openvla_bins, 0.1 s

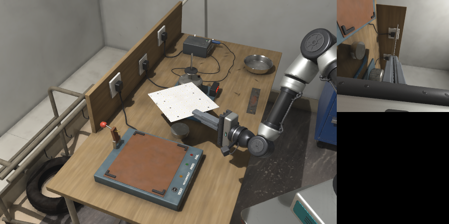R 104 7 1230, -71 -39 58, -3 -82 -58, 1. Camera 966, 1 -76 -65

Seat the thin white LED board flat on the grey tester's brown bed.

114 135 121 126 138 136 1
